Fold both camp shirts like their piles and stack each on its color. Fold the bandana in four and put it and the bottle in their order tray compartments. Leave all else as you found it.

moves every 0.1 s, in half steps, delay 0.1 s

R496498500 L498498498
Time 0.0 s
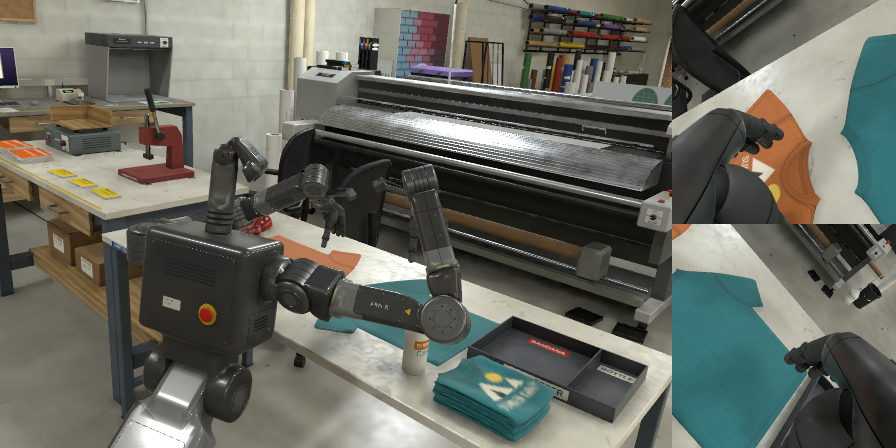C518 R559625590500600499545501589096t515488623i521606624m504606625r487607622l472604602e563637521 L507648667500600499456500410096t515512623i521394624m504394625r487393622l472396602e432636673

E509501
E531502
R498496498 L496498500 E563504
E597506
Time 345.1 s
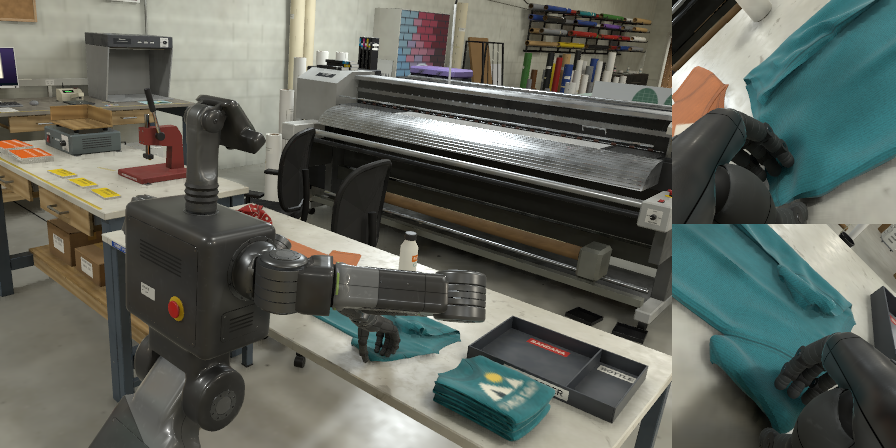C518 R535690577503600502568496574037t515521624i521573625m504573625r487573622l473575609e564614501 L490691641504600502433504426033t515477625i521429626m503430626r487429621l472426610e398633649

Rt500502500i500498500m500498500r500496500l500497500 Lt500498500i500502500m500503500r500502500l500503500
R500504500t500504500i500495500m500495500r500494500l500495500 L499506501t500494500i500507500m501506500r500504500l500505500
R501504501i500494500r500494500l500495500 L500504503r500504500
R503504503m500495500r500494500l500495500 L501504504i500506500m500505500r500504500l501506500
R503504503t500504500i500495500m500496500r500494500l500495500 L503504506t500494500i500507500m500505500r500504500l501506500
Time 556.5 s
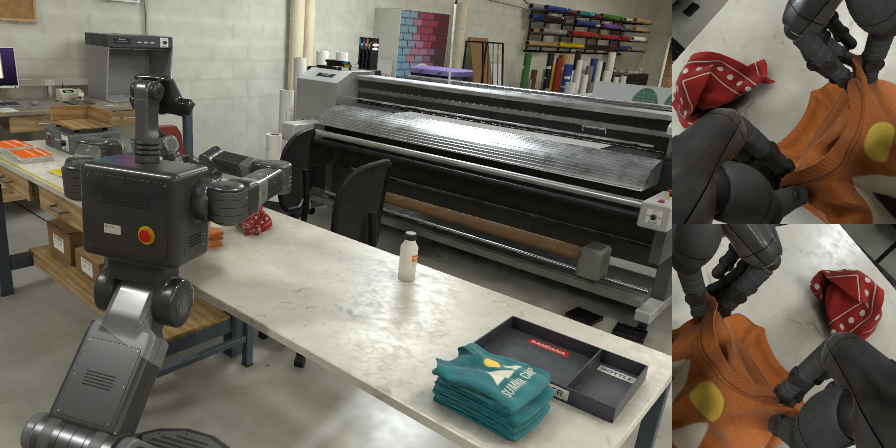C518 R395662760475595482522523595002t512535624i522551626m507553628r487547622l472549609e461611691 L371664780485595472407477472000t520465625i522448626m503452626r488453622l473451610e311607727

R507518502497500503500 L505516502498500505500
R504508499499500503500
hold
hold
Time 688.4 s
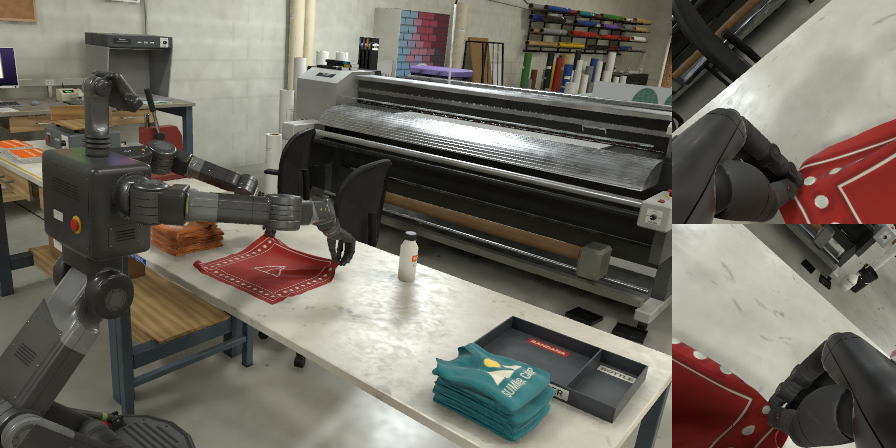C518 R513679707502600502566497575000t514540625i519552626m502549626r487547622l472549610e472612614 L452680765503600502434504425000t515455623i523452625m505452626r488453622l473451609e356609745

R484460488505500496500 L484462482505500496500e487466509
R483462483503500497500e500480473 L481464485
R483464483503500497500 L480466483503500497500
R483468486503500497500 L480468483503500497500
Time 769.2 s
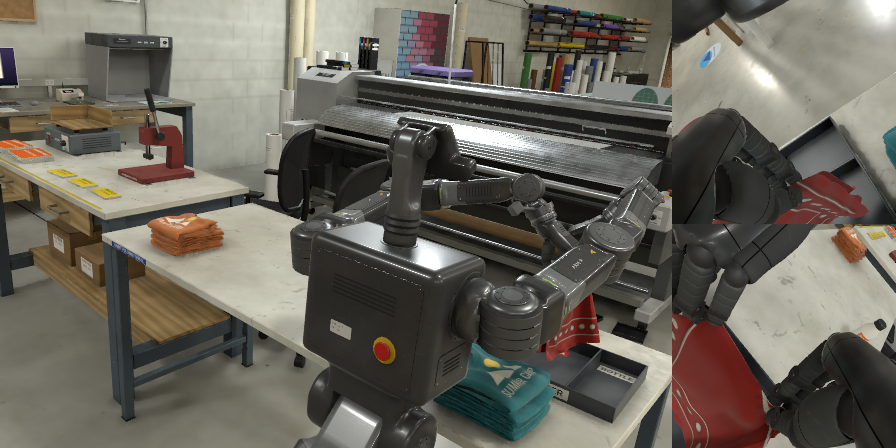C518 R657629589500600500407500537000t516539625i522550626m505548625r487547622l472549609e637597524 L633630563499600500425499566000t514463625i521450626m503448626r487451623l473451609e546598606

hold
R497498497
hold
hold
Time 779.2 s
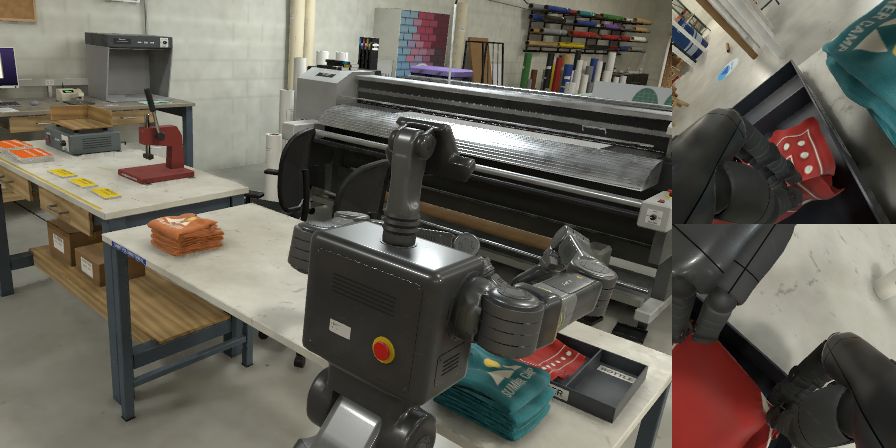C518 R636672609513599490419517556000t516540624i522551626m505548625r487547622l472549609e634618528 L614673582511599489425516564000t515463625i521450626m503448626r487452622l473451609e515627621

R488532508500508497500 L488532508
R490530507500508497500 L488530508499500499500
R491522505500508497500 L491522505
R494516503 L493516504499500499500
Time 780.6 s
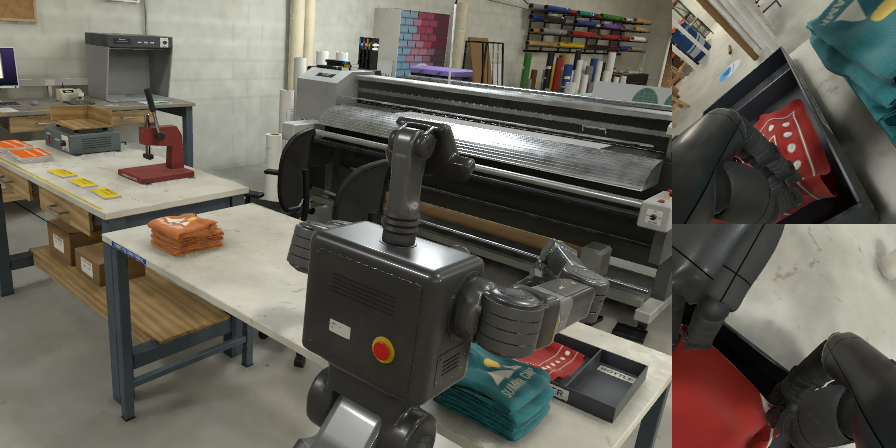C518 R634681611515598488424519562000t516540624i522551626m505548625r487547622l472549609e633622528 L611681584513598488425518564000t515463625i521450626m503448626r487452622l473451609e512631621

hold
hold
L500498497
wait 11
R497498497 L497498500
R496500498501502501500 L497502503503500500500
R494502500503502503500 L496504504504500502500
R491504502504504504500 L496508504504500504500
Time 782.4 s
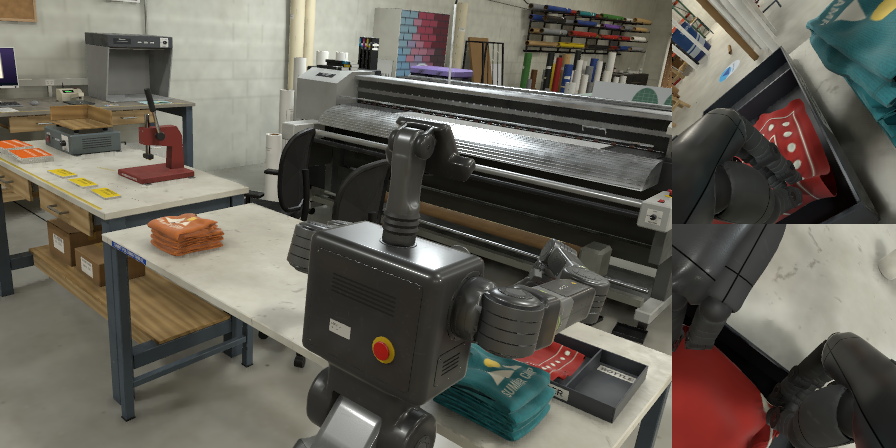C518 R634681611514598488424518563000t516540624i522551626m505548625r487547622l472549609e633622528 L611682585513599489425517564000t515463625i521450626m503448626r487452622l473451609e512631621

R491506502505504506500 L494506503504500504500
R491506502507504505500 L494508503504500504500
R493506501506504503500 L494506503505500506500
R491508502504502504500 L494508503505500506500
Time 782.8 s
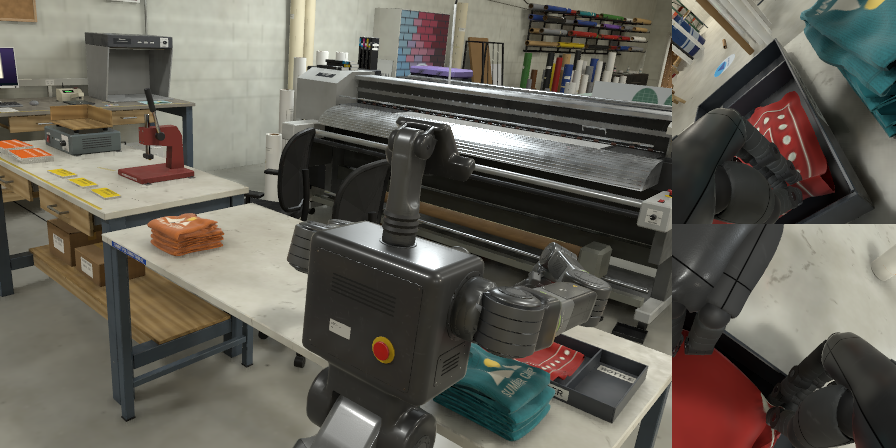C518 R632682612511599492425514565000t516540624i522551626m505548625r487547622l472549609e634624527 L610684586510599491425513565000t515463625i521450626m503448626r487452622l473451609e513631621

R494508503505502506500 L496508501505500506500
R496508501 L496510501504500504500
R497506500504502504500 L499506501503500503500
hold
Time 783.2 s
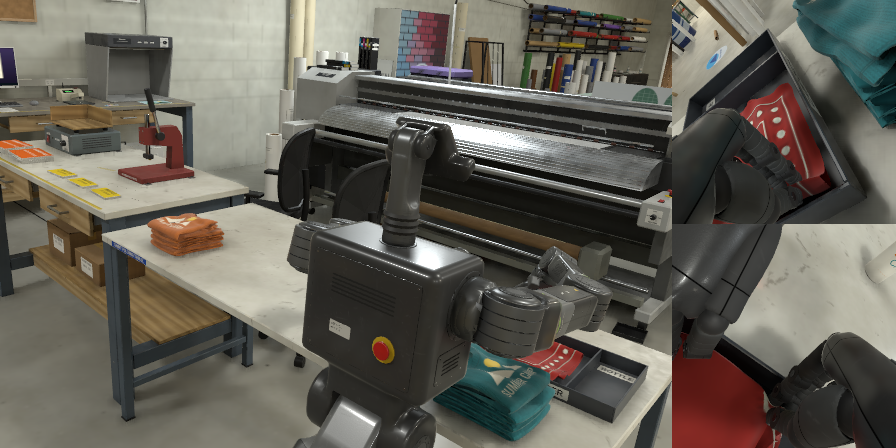C518 R631684613508600494426510566000t516539625i522551626m505548625r487547622l472549609e634626526 L609686587506600494424508565000t515463625i521450626m503448626r487452622l473451609e514630621

R500498497500500500500 L499498499
hold
L499496499
hold
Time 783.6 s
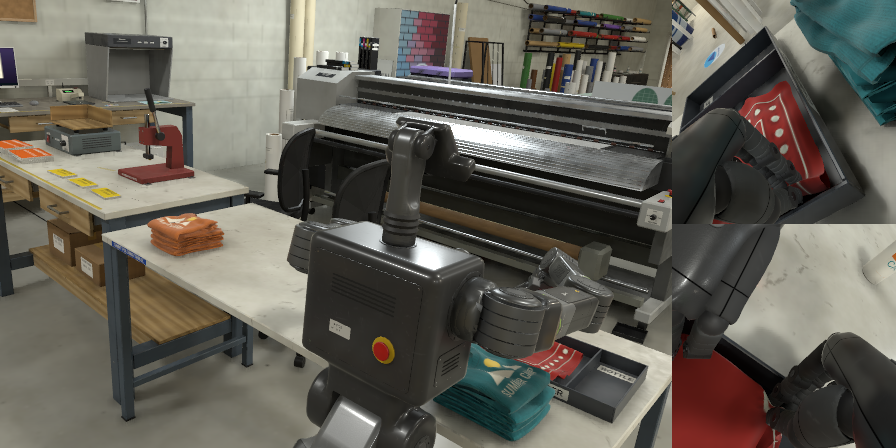C518 R631684613507600494426509566000t516539625i522551626m505548625r487547622l472549609e634626526 L609686587506600494424508565000t515463625i521450626m503448626r487452622l473451609e514630621

L500496497
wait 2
R502498496501500501500 L504496496501500501500
R506498492504500504500 L509496492504500504500
R510498491505500506500 L512496489505502506500
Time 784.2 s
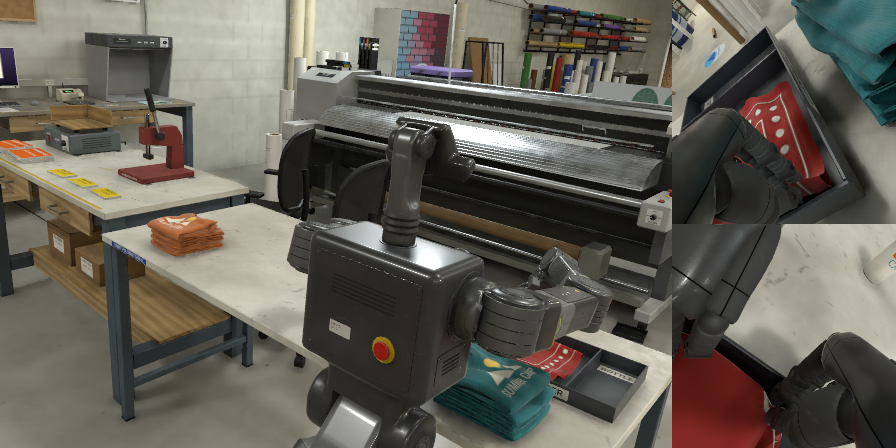C518 R631684613507600495426509566000t516539625i522551626m505548625r487547622l472549609e635626525 L609686587505600495424507565000t515463625i521450626m503448626r487452622l473451609e515630621

R512496489505502506500 L510496488505502506500
hold
L502498496
hold
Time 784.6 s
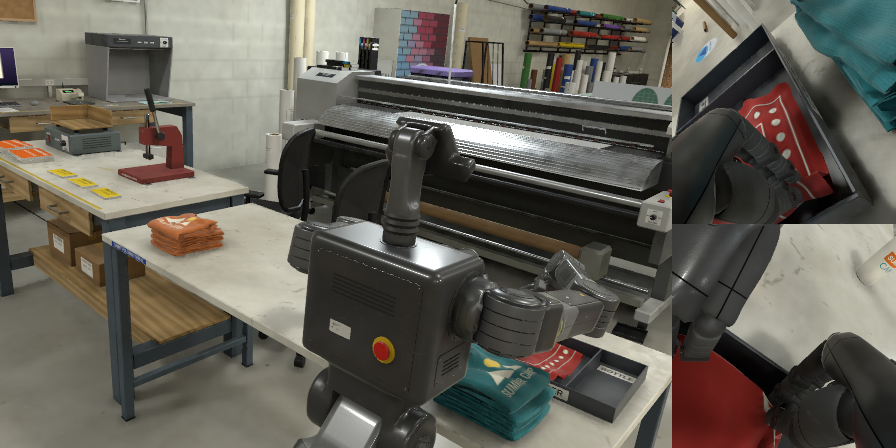C518 R633684611504600497426504567000t516539625i522551626m505548625r487547622l472549609e636627523 L611685585502600497425503566000t515463625i521450626m503448626r487452622l473451609e518629620

hold
hold
hold
hold
hold
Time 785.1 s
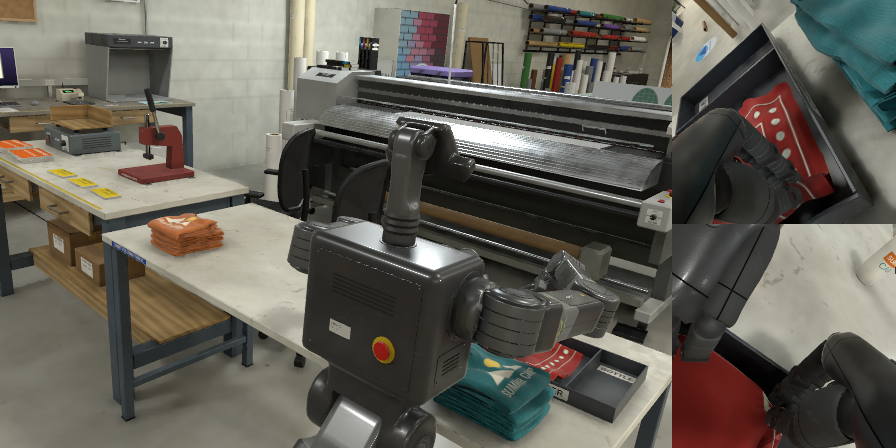C518 R633684612504600497426505567000t516539625i522551626m505548625r487547622l472549609e636627523 L611685585502600497425503566000t515463625i521450626m503448626r487453622l473451609e518629620

hold
Rt503528487i497482492 Lr500500499
Rt502520491i498489495m499498497r500505500l500504500 Lt503477490i499510495m501504497r500496500l499496501
Rt500504497i499505500m499508499r500511500l499511501 Lt501493497i500497500m501495499r500490500l498489501
Rt499492500i499508499m499515500r500513501l500516500 Lt500506499i500487501m500489500r500487500l499487500
Rt500489501i500513500m500514501r501508499 Lt500508500i499487500m500490500r501491499l501488499
Rt500488501i500511499m500510500r500508500l501506499 Lt500510500i499489499m500492500r500492500
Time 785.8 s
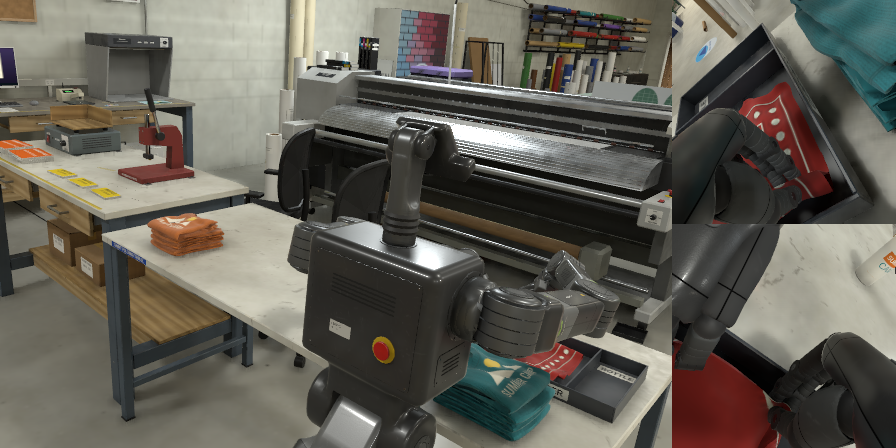C518 R633684612504600497426505567005t515537624i521557625m504558624r487558622l472562610e636627523 L611685585502600497425503566008t515464624i521442626m504440625r487441622l472440610e518629620

Rt500495500i500505500m500508501l501503500 Lt500504500i500496499m500498500r500496500l501496500
Rm500507502 Li500500499
Rm500507502l500501500 Li500501500
Ri500499500m500508502
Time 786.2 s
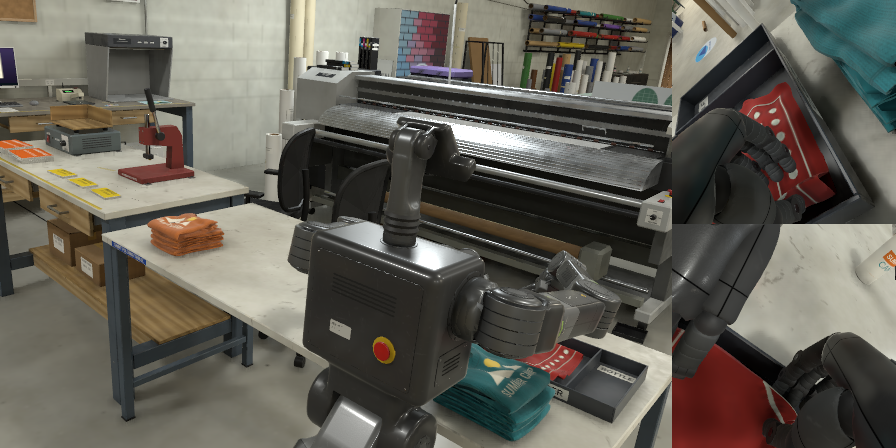C518 R634684611504600497426505567019t515529624i521564625m504562624r487564622l473566609e636627523 L611685585502600497425503566020t515471624i521436625m504436625r487436622l473434609e518629620

Rm500507502
Rm500507502
Rt500501500m500507503
hold
hold
Rm499507502
hold
L497498500
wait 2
R494496500501498501500 L496494501501500501500
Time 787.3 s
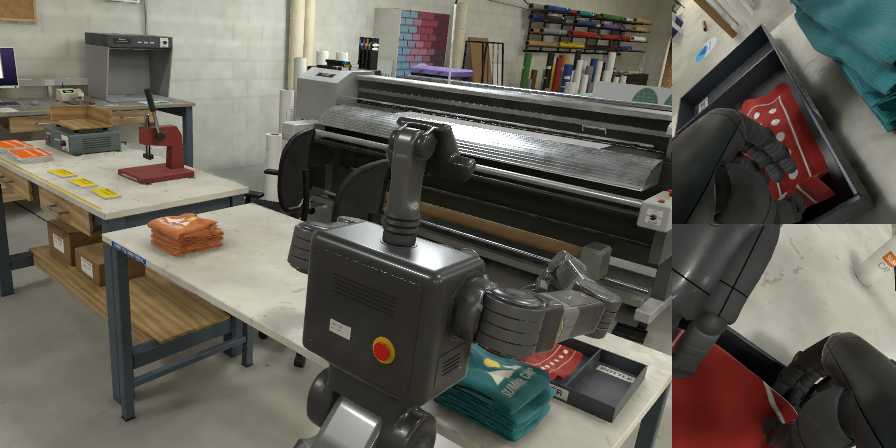C518 R634684611504600498426504567018t515530624i521564625m504564626r487564622l472566609e636627523 L611685585502600497425503566019t515471624i521436625m504436625r487436622l473434609e518629620

R493492501503498503500 L494488503
R493484501504498504500m500506501 L493480501503498503500
R491476502504500504500 L492474500504498504500
R491470502503500503500m500503500 L492470500
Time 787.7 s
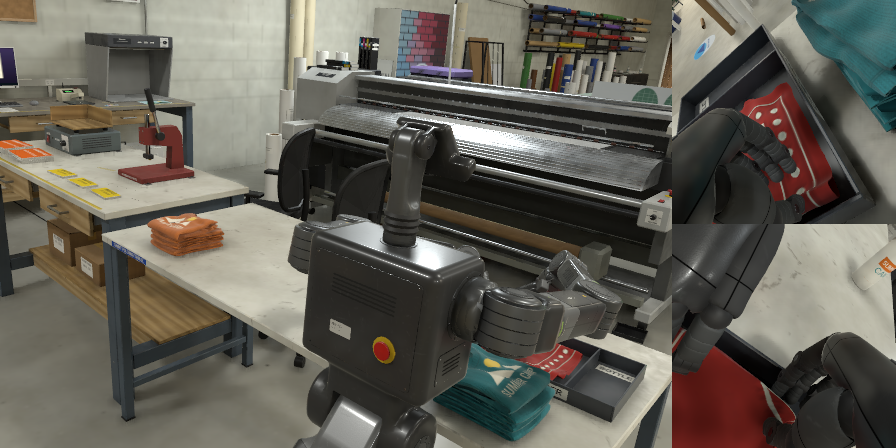C518 R633681612501600500425501567021t515530624i521564625m504569627r487564622l472566609e637627523 L610683586500600499424501565019t515471624i521436625m504436625r487436622l473434609e518626621

R493466501m500496499 L493468501
R496464501m500494499 L494466503
R496464501 L496466501
R499464501 L497464500
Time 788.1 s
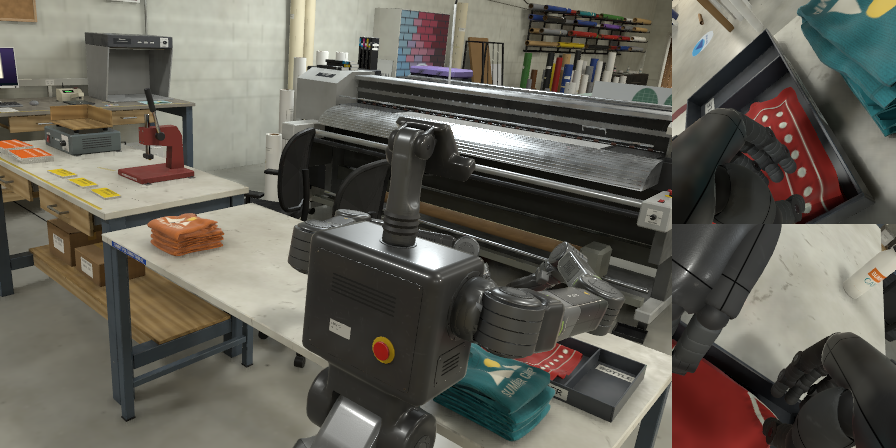C518 R632675613501600500426501567019t515530624i521564625m504564626r487564622l472566609e638624523 L609677587499600500424500565019t515471624i521436625m504436625r487436622l473434609e517623622

R499466499 L499464499
R500466497 L500464497
R500468494 L502466496e506478500
R502466496 L503466494
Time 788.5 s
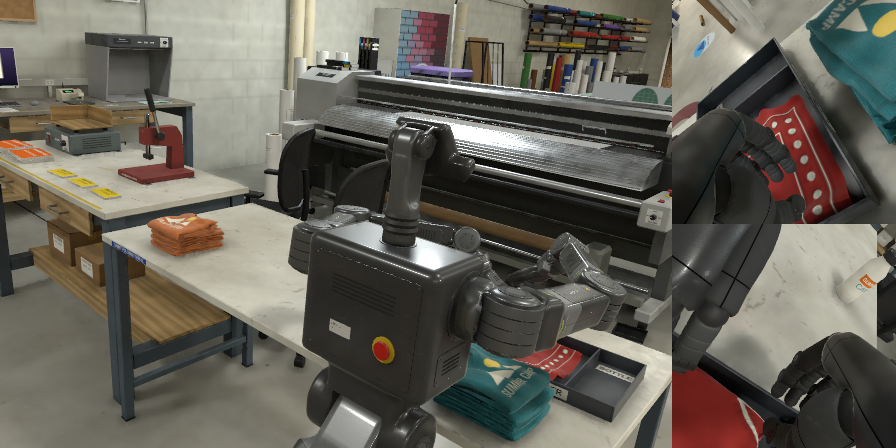C518 R632669613501600500426501567019t515530624i521564625m504564626r487564622l472566609e638621523 L609670586499600499424500565019t515471624i521436625m504436625r487436622l473434609e517620622

R503470494 L504470496
R502476496 L502478496
R500484494 L501482499
R499490496
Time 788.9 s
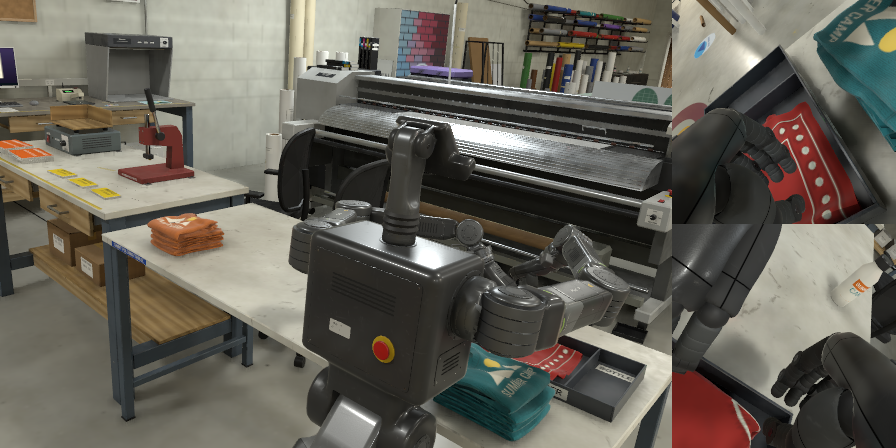C518 R632665612501600500425501567019t515530624i521564625m504564626r487564622l472566609e639619522 L609666586499600500424500565019t515470624i521436625m504436625r487436622l473434609e518618622

hold
R499496499
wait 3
R502502496501500501500 L494494500501498501500
R506506492503500503500 L490488501
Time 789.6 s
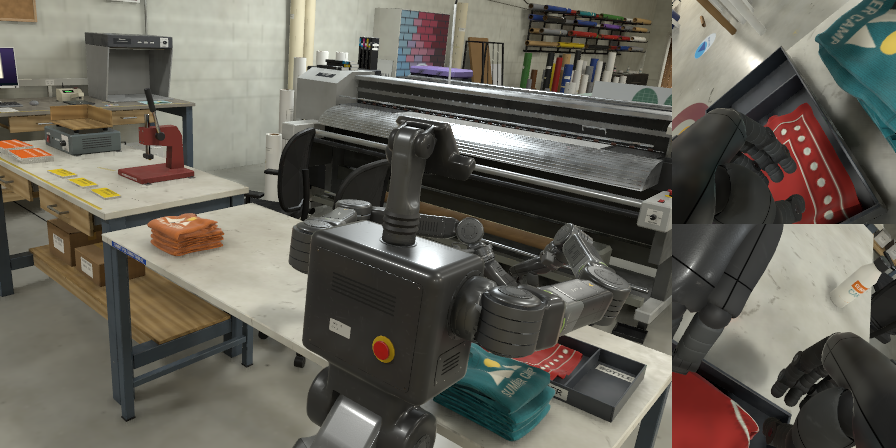C518 R633664612501600500425501567019t515530624i521564625m504564626r487564622l472566609e639619522 L609665586499600500424500565019t515470624i521436625m504436625r487436622l473434609e518617622

R510512488503500503500 L483482505500494500500
R512516484504500504500 L478480506500492500500
R515520481504500504500 L474478510500490500500
R516522482505500506500 L473478511500492500500
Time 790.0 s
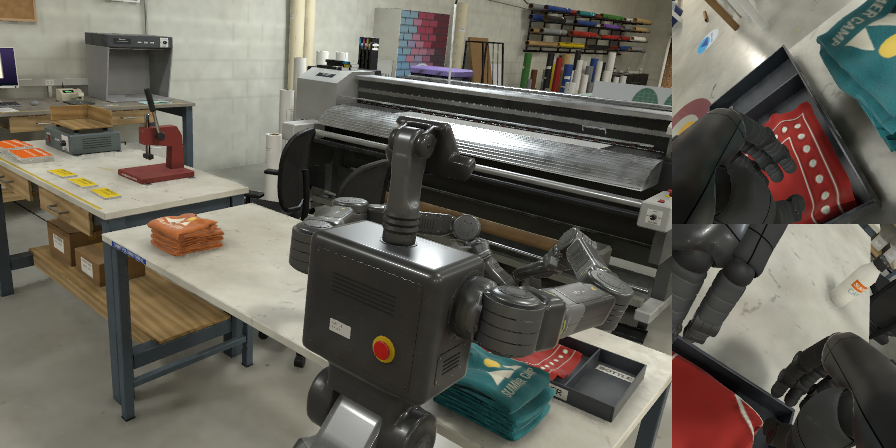C518 R635667610498600502426497567019t515530624i521564625m504564626r487564622l472566609e641622519 L606663587499600500421499562019t515470624i521436625m504436625r487436622l473434609e514615623

R516522482505500506500 L472476514500492500500
R515524484505500506500e509516483 L472476514500492500500
R511524485505500506500 L472476514500490500500
R511526485504500504500 L472478514500488500500
